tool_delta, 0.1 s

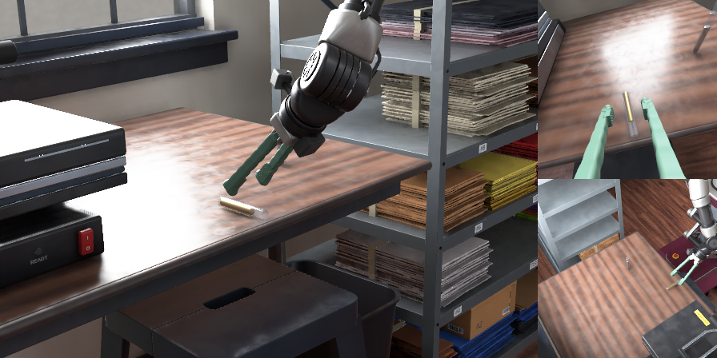R -42 399 1241, -48 71 52, 73 0 68, 50. Camera 1184, -1 31 95, 100 3 0

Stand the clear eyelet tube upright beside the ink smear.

R489499520502500498500
